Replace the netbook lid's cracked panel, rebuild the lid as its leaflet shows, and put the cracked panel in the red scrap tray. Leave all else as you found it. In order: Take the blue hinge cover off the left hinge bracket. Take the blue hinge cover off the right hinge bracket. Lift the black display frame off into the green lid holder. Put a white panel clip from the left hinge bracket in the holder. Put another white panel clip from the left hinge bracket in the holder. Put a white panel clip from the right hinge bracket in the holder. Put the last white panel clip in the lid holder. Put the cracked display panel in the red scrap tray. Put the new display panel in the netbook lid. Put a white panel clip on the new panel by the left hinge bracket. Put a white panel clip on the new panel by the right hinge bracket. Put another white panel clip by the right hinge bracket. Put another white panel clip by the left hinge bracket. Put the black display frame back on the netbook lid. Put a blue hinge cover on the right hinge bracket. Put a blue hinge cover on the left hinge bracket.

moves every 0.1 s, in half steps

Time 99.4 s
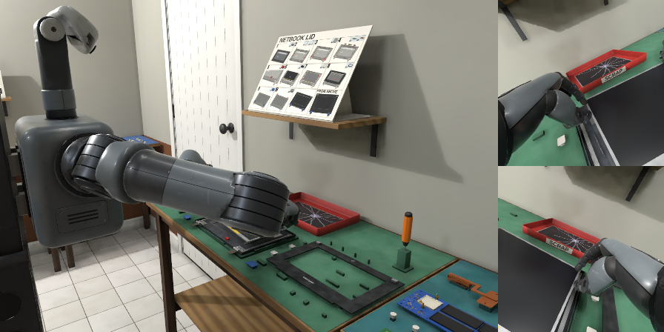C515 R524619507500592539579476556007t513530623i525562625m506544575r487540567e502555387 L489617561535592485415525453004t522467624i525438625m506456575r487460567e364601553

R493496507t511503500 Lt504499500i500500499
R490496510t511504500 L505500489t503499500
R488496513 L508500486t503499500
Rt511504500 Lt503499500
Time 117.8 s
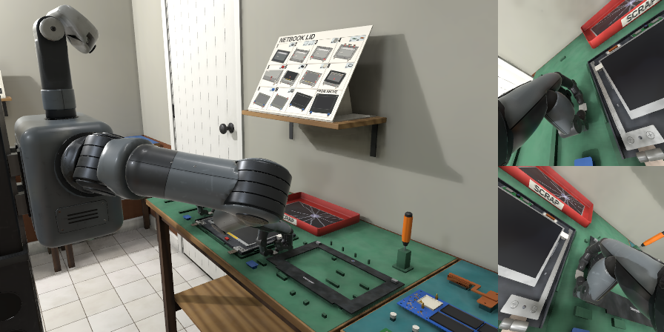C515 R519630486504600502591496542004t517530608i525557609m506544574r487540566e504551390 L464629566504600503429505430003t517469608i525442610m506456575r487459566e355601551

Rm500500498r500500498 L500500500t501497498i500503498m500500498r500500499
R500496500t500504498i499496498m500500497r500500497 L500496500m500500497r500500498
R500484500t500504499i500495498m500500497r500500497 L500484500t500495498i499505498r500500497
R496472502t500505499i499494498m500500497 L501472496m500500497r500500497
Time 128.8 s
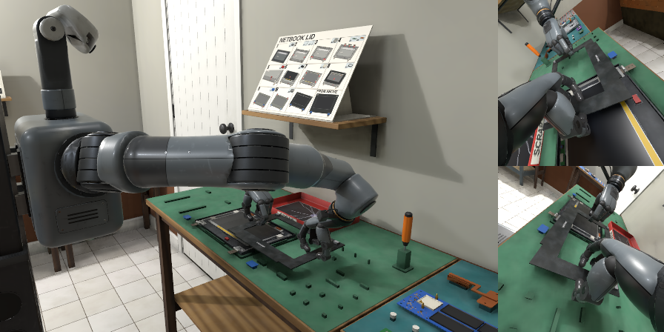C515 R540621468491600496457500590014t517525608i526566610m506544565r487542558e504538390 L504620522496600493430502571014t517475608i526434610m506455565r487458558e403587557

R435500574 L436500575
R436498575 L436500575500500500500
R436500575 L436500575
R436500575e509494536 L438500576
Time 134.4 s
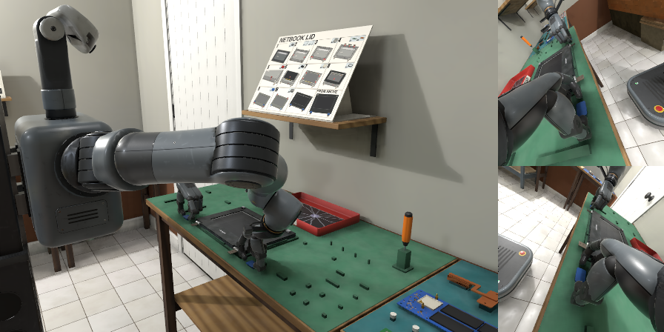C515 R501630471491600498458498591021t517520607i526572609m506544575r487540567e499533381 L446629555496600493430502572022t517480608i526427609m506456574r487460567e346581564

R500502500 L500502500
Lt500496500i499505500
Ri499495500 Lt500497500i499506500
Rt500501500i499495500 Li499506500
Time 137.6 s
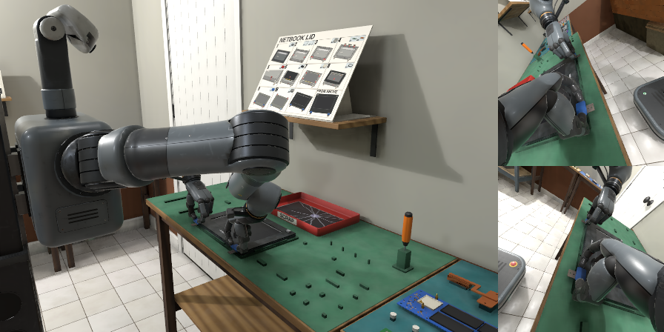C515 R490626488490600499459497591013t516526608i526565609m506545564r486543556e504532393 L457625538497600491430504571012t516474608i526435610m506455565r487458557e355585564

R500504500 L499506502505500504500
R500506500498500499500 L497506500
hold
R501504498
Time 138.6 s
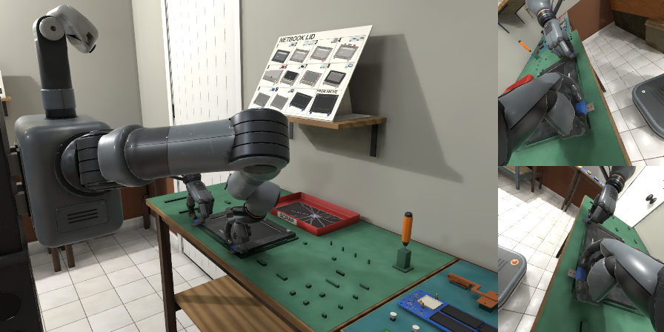C515 R490627488491600497459499591013t516526608i526565610m506545564r486543556e504531394 L457626538495600492430502571012t516474608i526435610m506455564r487458557e356585564

Rt500497500i500503500 Lt500504501i500497500
R500496500t500496500i500503500 L500498500t500504500i500497500
R500476500t500495500i500507500m500499504r500499504 L500476500t501505500i501492500m500501504r500501504
R501450496t501497500i501505500m500499507r500499505 L497450500t501503499i501495499m500500506r500501505
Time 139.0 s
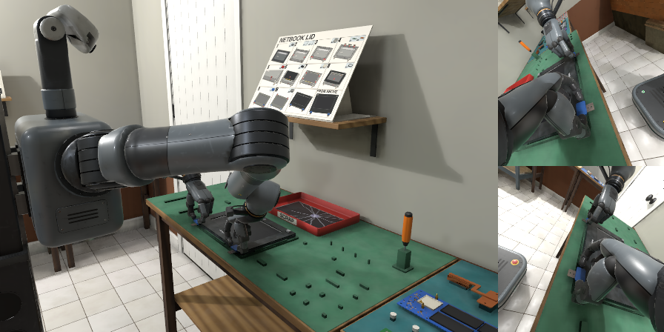C515 R491625488491600497459499591019t516522608i526569610m506544564r486543557e504531393 L457624538495600492430502571019t516478608i526431610m506456565r487458558e356585565

R503426485m500498508r500499505e480466466 L488428506m500500506r500501505
R505412472i500500499m500500506r500499505e471462452 L478412516m500500506r500501505
R510412463m500500504r500499505e465470443 L468410524r500501505
R512420457m500501503r500499504e462476443 L463420528m500500503
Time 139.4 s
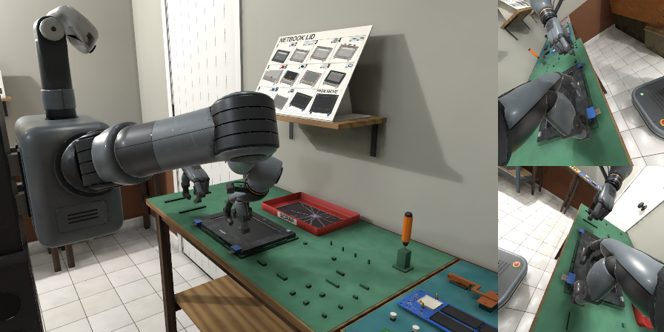C515 R492607483491600498460498591021t517520608i526572609m506543573r487541564e498524383 L453606541496600492430502571022t517480607i526427609m506456573r487460565e353577568

R510438463r500499503 L469440522
R506458475 L478458516m500500501
R505478489 L489478509
R504494498
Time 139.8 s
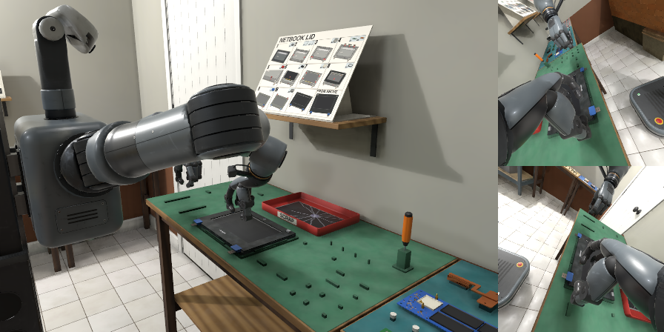C515 R494597477491600498460498591021t517520608i526572609m506544575r487540567e492521375 L447596545496600492430503571022t517480607i526427609m506456575r487460566e349573569

hold
hold
L500500500
hold
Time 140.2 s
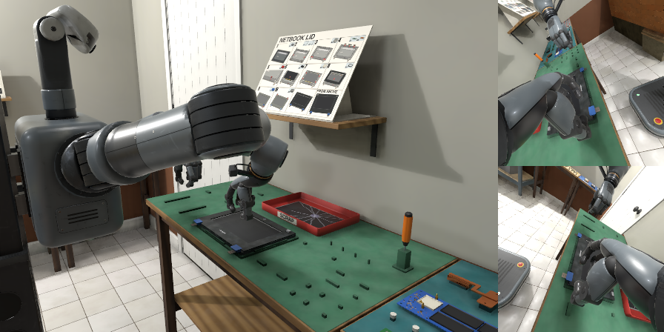C515 R494597477491600498460499591021t517520608i526572609m506544575r487540567e492521375 L447596545495600492430502571022t517480607i526427609m506456575r487460566e349573569

hold
hold
hold
hold
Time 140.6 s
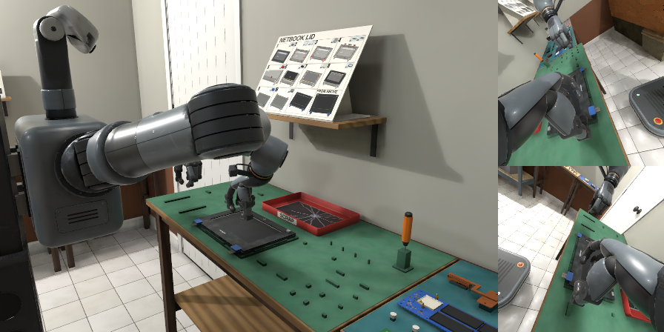C515 R494597477491600498460499591021t517520608i526572609m506544575r487540567e492521376 L447596545495600492430502571022t517480607i526427609m506456575r487460566e349573569

hold
hold
hold
hold
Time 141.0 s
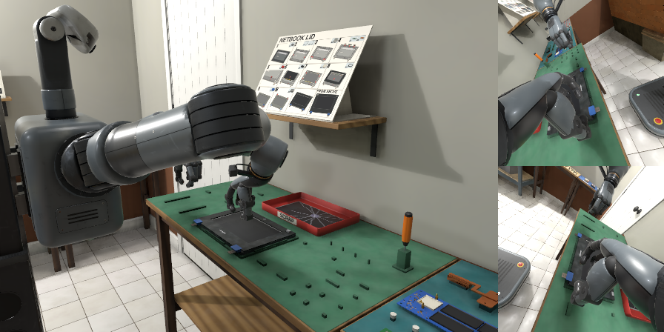C515 R494597477491600498460499591021t517520608i526572609m506544575r487540567e492521376 L447596545495600492430502571022t517480607i526427609m506456575r487460566e349573569

done
